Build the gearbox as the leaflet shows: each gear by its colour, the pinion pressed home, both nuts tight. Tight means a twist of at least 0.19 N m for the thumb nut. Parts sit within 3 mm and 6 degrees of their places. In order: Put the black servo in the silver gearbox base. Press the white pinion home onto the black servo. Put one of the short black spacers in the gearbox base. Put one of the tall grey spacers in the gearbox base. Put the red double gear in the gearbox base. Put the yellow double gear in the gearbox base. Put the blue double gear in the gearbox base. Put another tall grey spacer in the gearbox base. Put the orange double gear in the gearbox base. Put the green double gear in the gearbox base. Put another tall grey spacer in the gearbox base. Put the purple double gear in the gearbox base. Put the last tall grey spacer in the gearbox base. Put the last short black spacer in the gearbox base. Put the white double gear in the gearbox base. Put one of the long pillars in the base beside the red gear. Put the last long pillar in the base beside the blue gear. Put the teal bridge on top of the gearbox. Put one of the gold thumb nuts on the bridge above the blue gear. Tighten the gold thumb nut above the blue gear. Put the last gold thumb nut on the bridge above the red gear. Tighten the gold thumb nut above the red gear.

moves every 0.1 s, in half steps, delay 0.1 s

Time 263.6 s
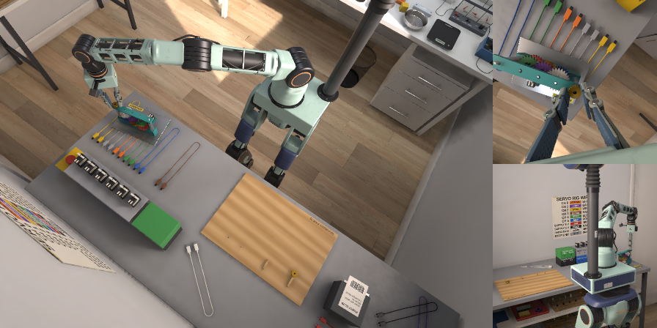C566 R392756422500600500401500487024e478672411

R498502501500616500500e501512484
R498500501500616500500
R498500501502616499500
R500500500502608499500
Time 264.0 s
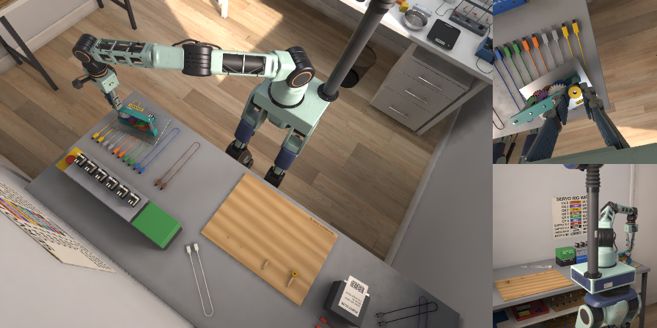C566 R392756422500600500427500568024e478674409

R500500500501568502500
hold
hold
hold
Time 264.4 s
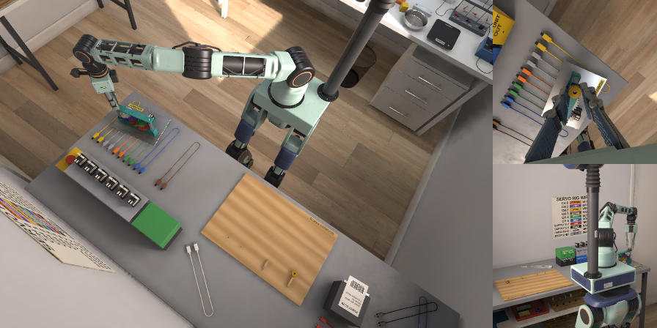C566 R393756422500600500471499596024e479675407

R498500501502500499515
R498500501502500499507
R501502502500500500500
hold
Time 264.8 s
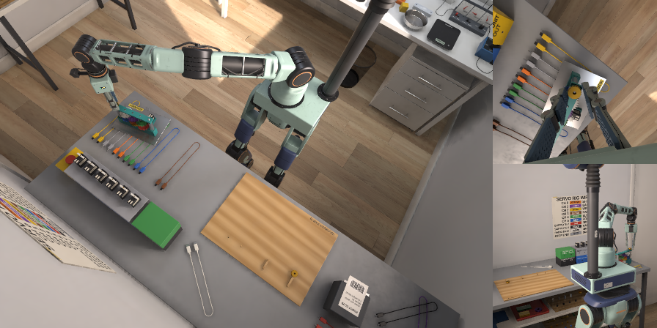C566 R392756423500600501471499596031e478675408

R500498497500476500500
R499500498500434500500
R500500500500406500500
R501500502500400500500
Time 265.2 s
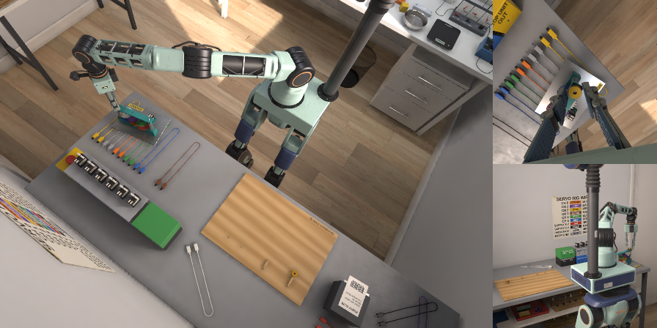C566 R392756422500600501449499586031e479674408

R500500500500398500500
R500500500500396500500e499496506
R500500500500398500500
R500500500500396500500
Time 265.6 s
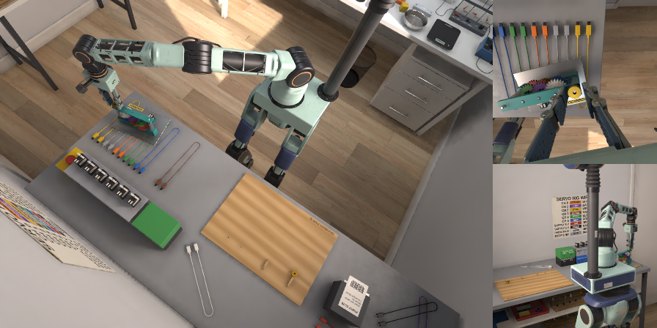C566 R392756423499600500403499526031e479673410

R500500500500400500500
R500500500500398500500
R500500500500396500500
R501498502500396500500
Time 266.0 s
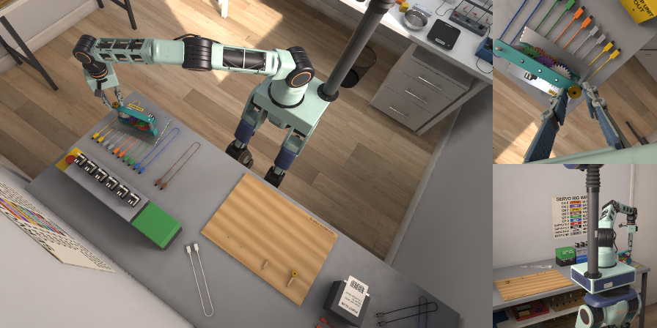C566 R392756422499600500413499450031e479671412

R500498500500396500500
R500500500500398500500e499500506
R500500500500398500500
R502500499502396499500
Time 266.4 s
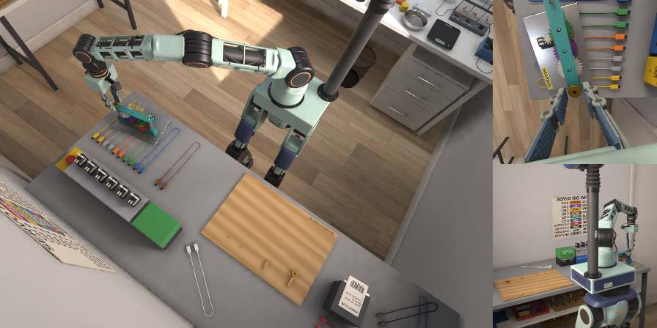C566 R392756422499600499474499404031e479670414

R500500500500420500479
R500500500500464500500
hold
hold
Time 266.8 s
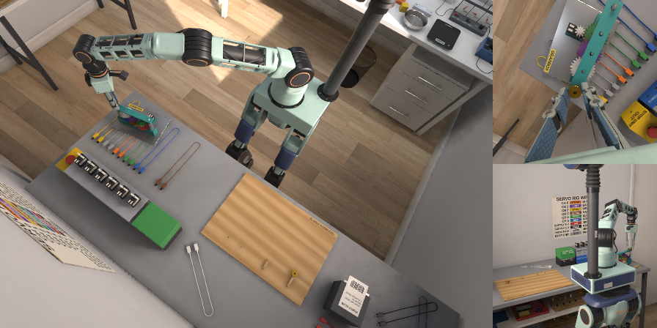C566 R392756422500600499529499404024e478669416

hold
hold
R500500500500524500500
R500500500500568500500
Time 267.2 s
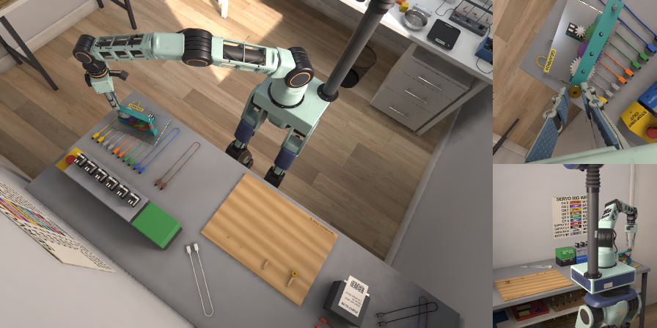C566 R392756422500600499527499404024e478669416

R500500500500600500500
R500500500500608500500
R500500500500608500500
R500500500500608500500
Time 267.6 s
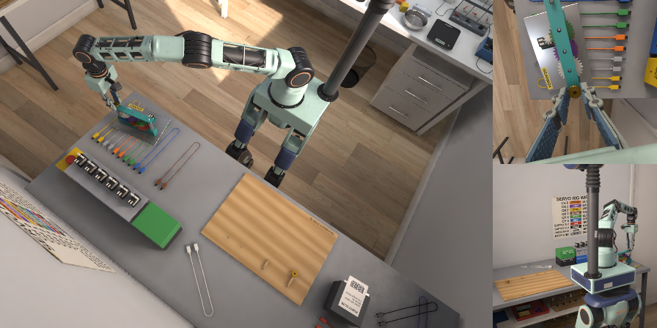C566 R392756422500600499456499410024e478670414

R500500500500610500500
R500498500500610500500
R500498500500608500500
R500498500500608500500e498512484
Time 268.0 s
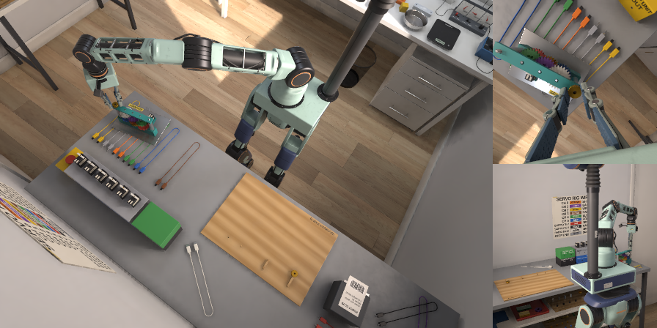C566 R392756422499600500404499472024e479671412

R500498500500610500500
R500498500502608499500
R500498500502608499500
R500498500500610500500
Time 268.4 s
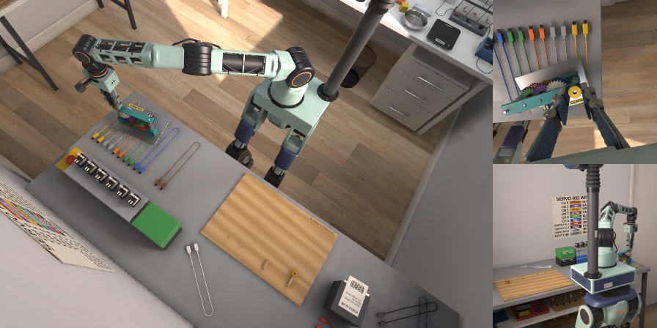C566 R392756422500600500414500551024e478673409

R500498500500586500500
R500500500500540500500
hold
R500500500500502500500
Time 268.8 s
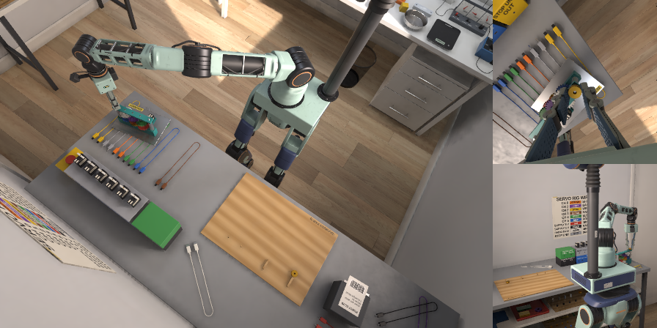C566 R393756422500600500448500586025e478675408

hold
hold
R501500502500500500515
R501500502500500500506
hold
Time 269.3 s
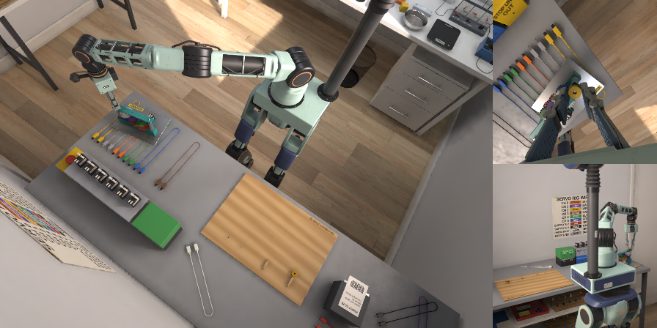C566 R393756423500600500448500586027e478675408

hold
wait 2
R500500500500462500500
R499500498500424500500
R499500498501410502500
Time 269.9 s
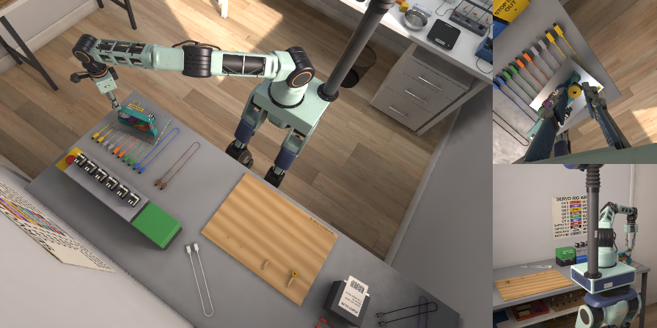C566 R393756423500600500439500579031e478674408

R500500500501410502500
R501498502500410500500e496498505
R500500503500416500479
R500502500500446500500
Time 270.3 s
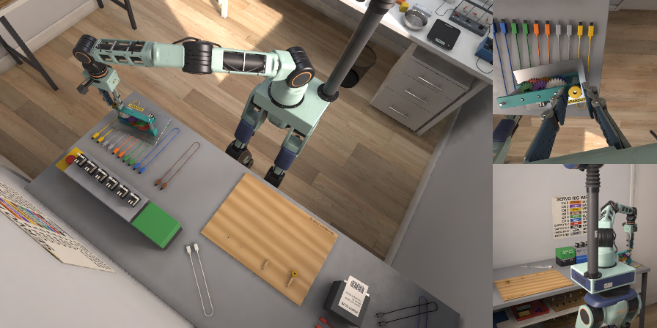C566 R392756422499600501403499522031e479673409

hold
hold
R500498500500506500500
R500498500500534500500
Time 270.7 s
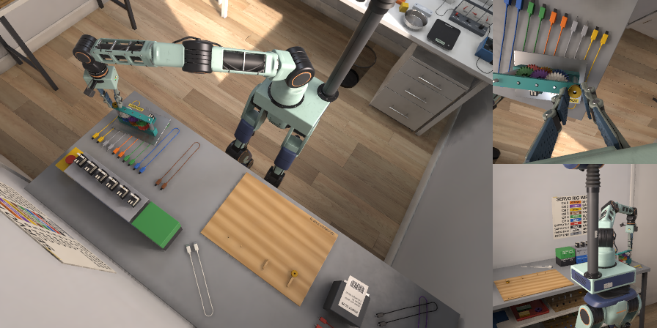C566 R392756422499600500400499499024e479672410

R500498500500564500500
R500500500500576500500
R500500500500578500500
R500500500500580500500
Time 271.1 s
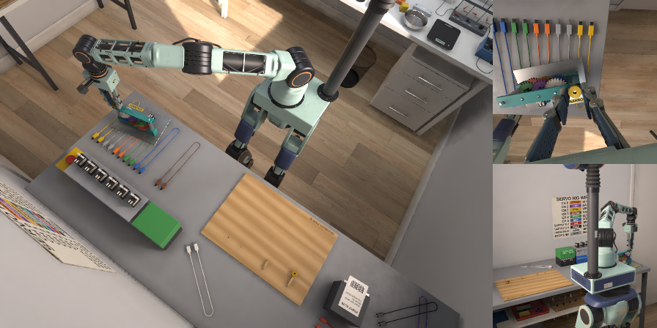C566 R392756422499600501407499537025e479673409

R500500500500576500500
R500500500500548500500
hold
hold
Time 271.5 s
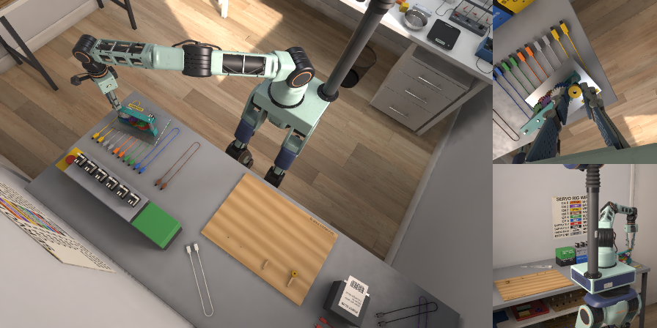C566 R393756423500600501436499577025e479674408

hold
R500500500500500500515
R500500500500500500507
hold
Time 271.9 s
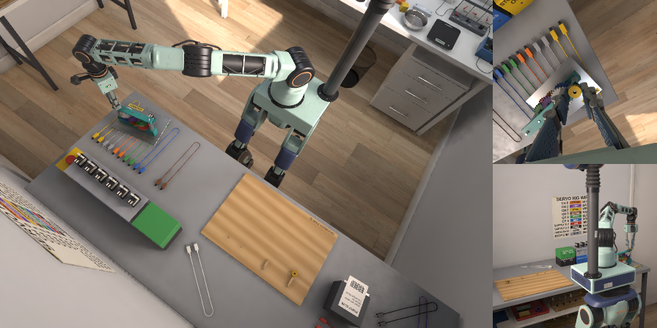C566 R393756423500600501437499578028e479674408

hold
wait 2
R500500500500462500500
R500500500500424500500
R498500501500410500500
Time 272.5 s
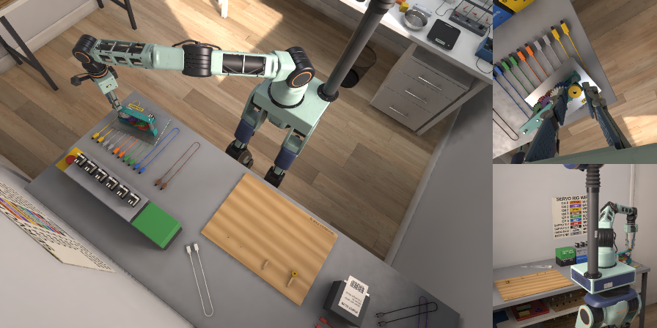C566 R393756422500600501428499570031e479674409

R498500501500408500500e500500503
R500500500500408500500
R502500499500414500478
R500498500500448500500
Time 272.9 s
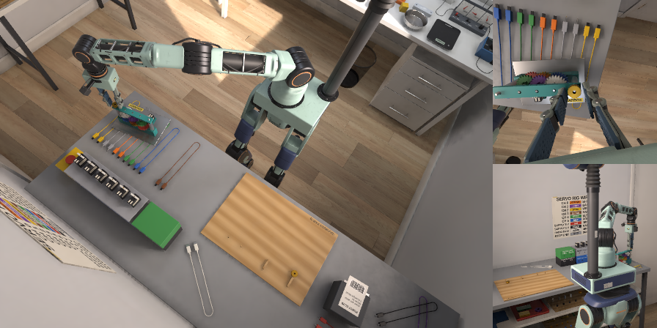C566 R392756422499600501400499508031e479673410

R500500500500482500500
hold
R500500500500506500500
R500500500500534500500
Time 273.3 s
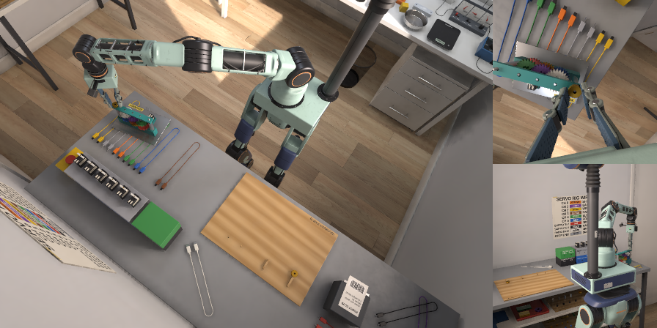C566 R392756422499600501401499484024e479672410

R500502500500564500500
R500502500500578500500
R500500500500580500500
R500500500500578500500
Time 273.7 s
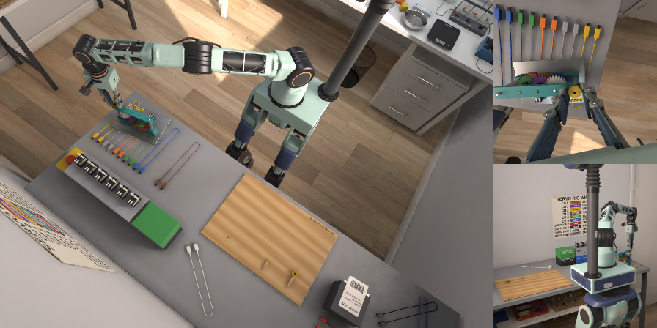C566 R392756422499600501403499525024e479673409

R500500500500576500500
R500500500500548500500
hold
hold
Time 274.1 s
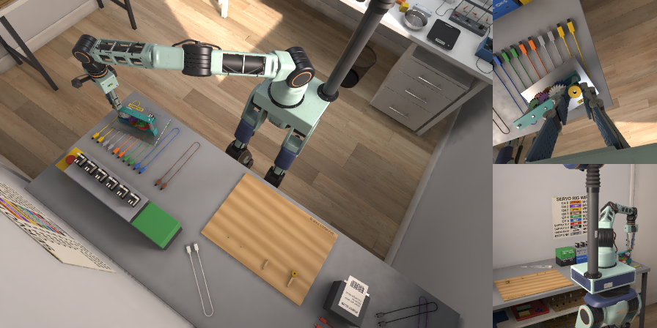C566 R393756423500600501427499568024e478674409

R500500500500500500514
R500500500500500500507
hold
hold
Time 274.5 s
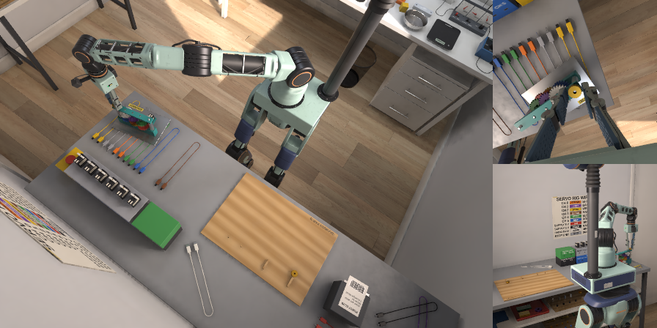C566 R393756423500600501427500568031e478674409

hold
hold
R498486501
R502472496500498500500
R527468476500486500500
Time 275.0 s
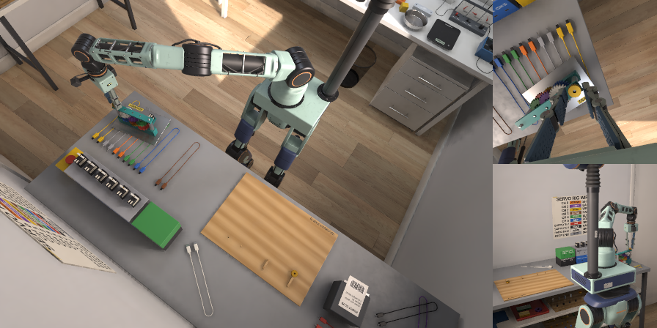C566 R392754423500600501427499568031e478674409

R555476453500474500500
R575486433500462500500e561428421
R586498425500456500500e570432422
R591504421502454499500e574436432
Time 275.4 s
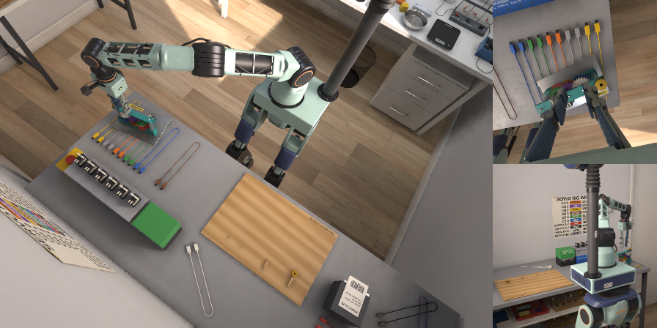C566 R405750411499600500413499550031e487661398

R593506420502452499505e573444444
R593508418500452497500
R593510418500454497500
R592510419502454499500
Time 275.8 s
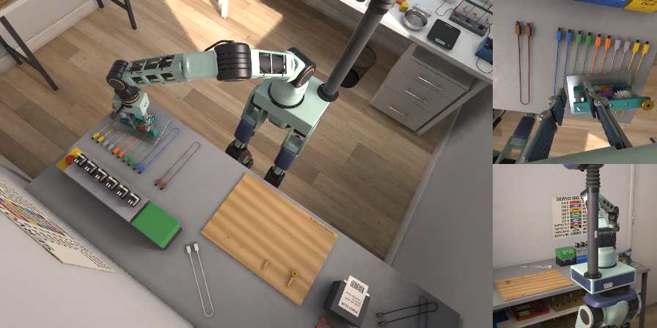C566 R425752393499600500401499516036e504648385

R590510420502454499500
R590508420500454497500
R590508420499454498500
R590510420499454498500
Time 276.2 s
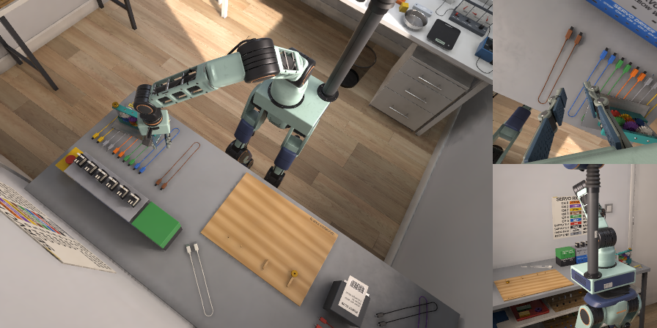C566 R446754375499600500402499480036e519639379

R590510423500454497500
R591512421502454499500
R591512421500454500500
R591512421499454498500
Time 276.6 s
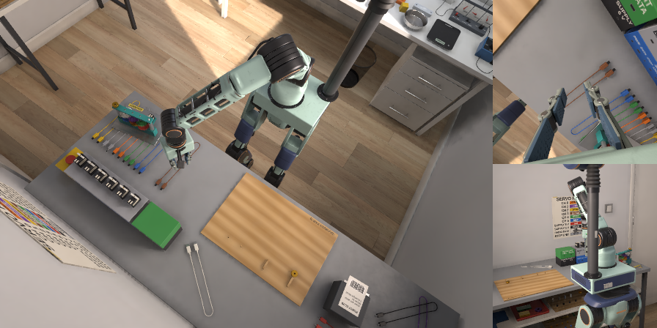C566 R466756358499600500415499447036e532633377

R591512424499456498500
R591512421499454498500e547498483
R591514421500454500500e545502480
R591516421500454500500
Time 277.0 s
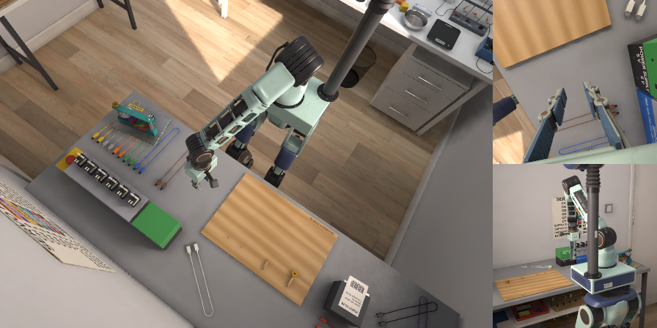C566 R486759341499600500439499421036e542631374

R591514421499454498500
R592514419499454498500
R590516420500454500500
R592514419500452500500
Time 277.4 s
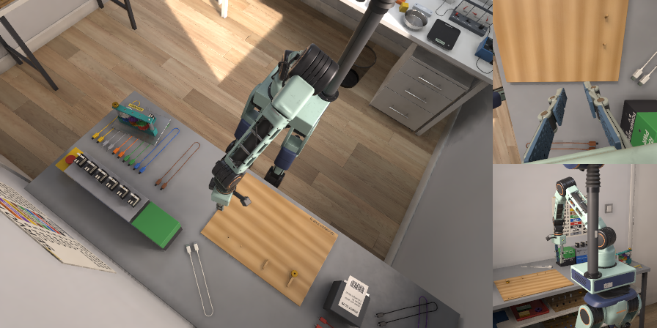C566 R506762323499600500470499405036e551633370

R590512420499454498500
R590514420499456498500
R590516423500454500500
R591516421500454500500
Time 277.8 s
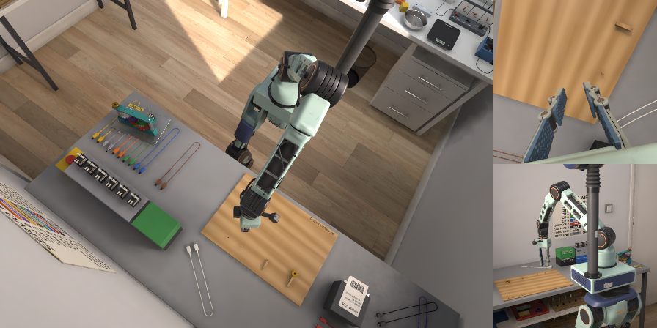C566 R526766305499600500505500400036e558638364

R591516421499454498500
R587516422499454498500
R590516423497454500500
R590518423497454500500
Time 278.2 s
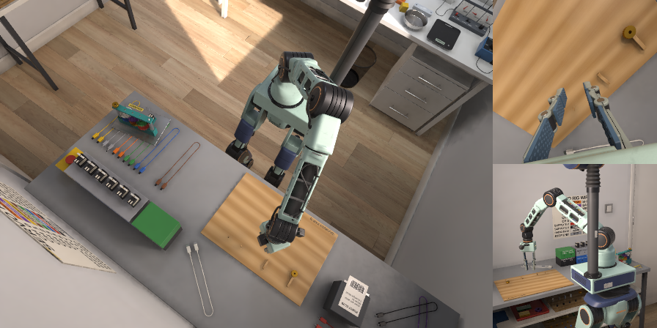C566 R546769288500600500540500408036e565647357

R588520424499456498500
R580520427499460498500
R573520434497464500500
R560520449497470500500
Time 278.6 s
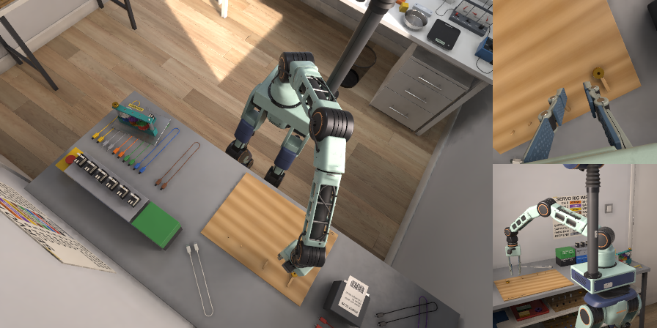C566 R565773272500600500567500426036e570660350

R542520462499476498500
R527518476499486498500
R513514488497494500500
R506506495
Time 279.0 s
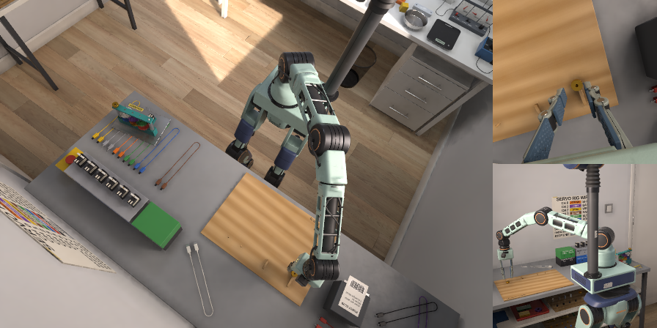C566 R574777264500600500578500437036e573673345

hold
R498500501500500500500
hold
R500502500500498500500
R500514500500492500500
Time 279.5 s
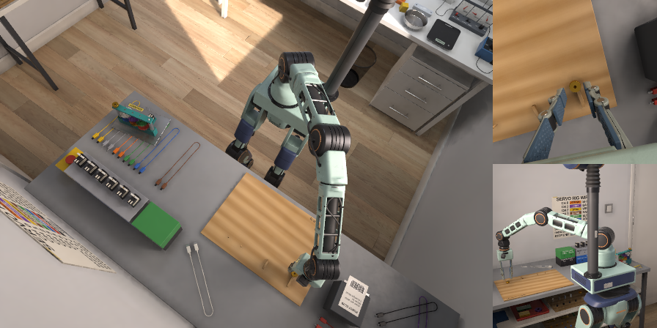C566 R574778264500600499578499437036e573673345

R500526500500486500500
R500528500500488500500
R502524499500494500500
R502516499
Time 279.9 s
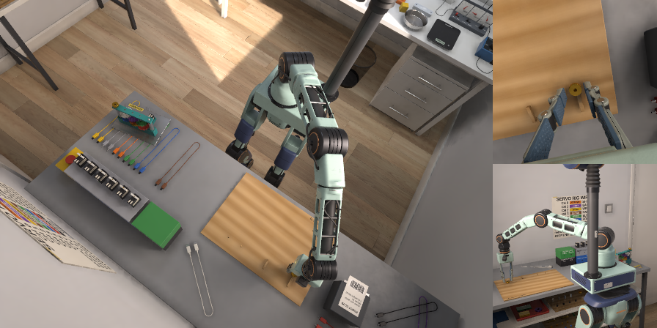C566 R574783264500600499583500444036e573676344

R501508502
R501504502
hold
hold
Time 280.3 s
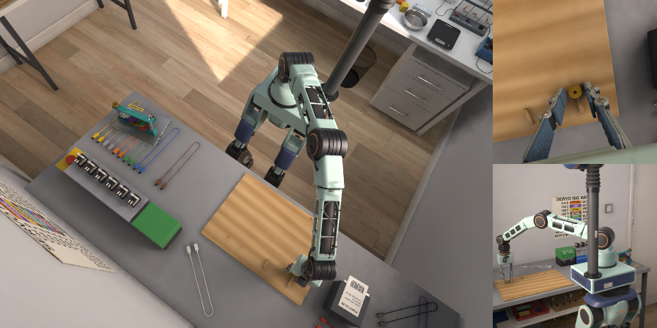C566 R574785264500600499583499444036e573677344

R500500500500498500481
hold
hold
hold
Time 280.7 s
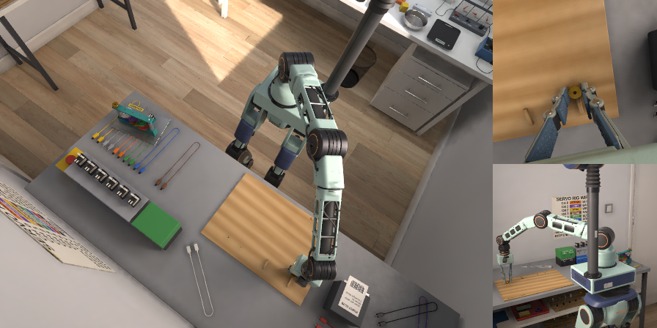C566 R574785264500600499583499445025e573677344

hold
hold
R500452500500500500504
R502414499
R502430499
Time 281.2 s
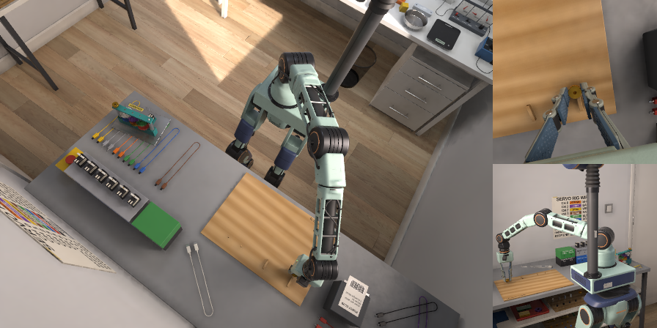C566 R574778264500600499583499445024e573675345

hold
hold
R500500500
hold
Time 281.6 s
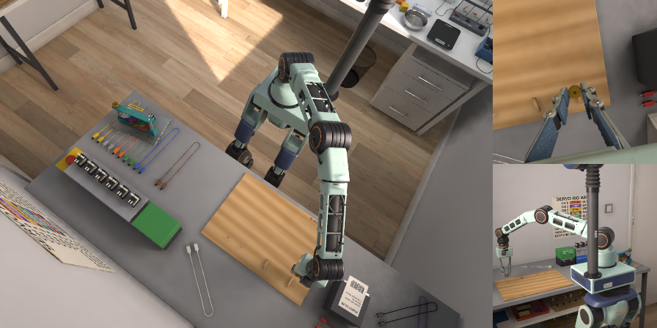C566 R574773264500600499583500445025e573670346

hold
hold
R493488507500498500500
R483476517500494500500
R461468535500486500500e489442523
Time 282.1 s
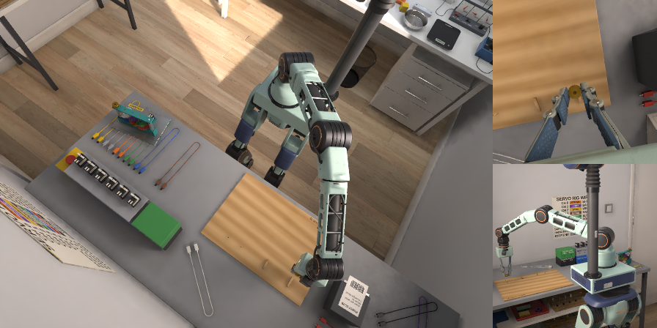C566 R574772265500600499584500445025e573669347

R441468555502476499500
R427470573502470499500
R417474583501468502500
R413480585501466502500
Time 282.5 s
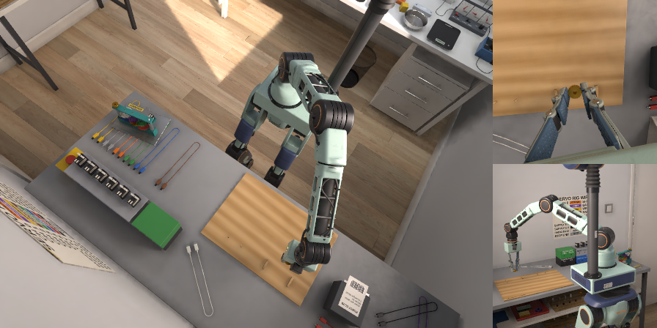C566 R562765276501600499592499460025e567653354

R413484585503464500500
R413486585503464500500
R415486584503466500500
R415486584503466500500
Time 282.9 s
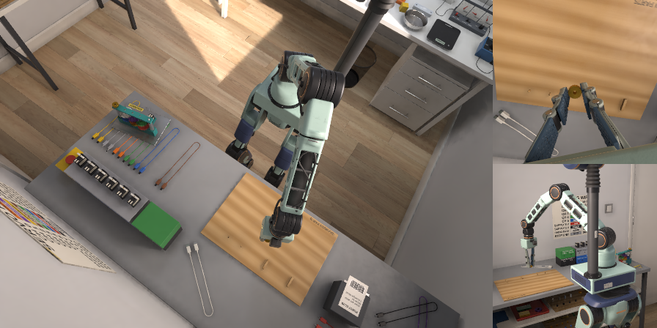C566 R543761295500600499599500486025e556638364

R412488583502464499500
R413490585502464499500
R413490585503466500500
R413490585501464502500
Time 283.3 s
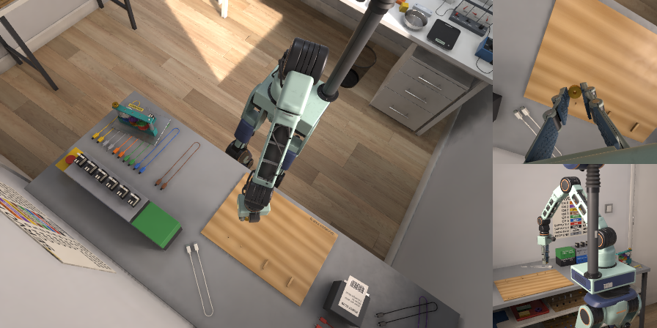C566 R524759314501600499599499513025e544630376

R413492585500464500500
R413492585500466500500
R413492588503466500500
R410492587503464500500
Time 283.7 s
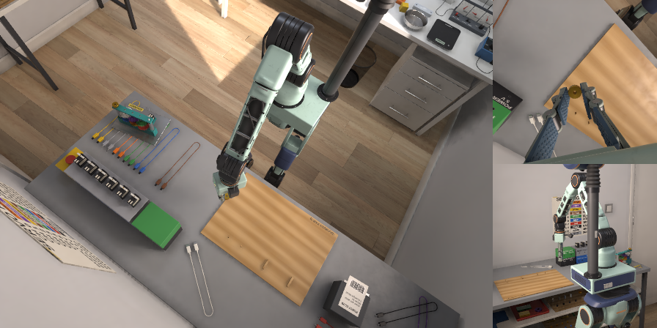C566 R505757332501600499592500538025e534625387

R411492585503464500500
R411492585501464502500
R413492585500464500500
R413492585500464500500e468498541
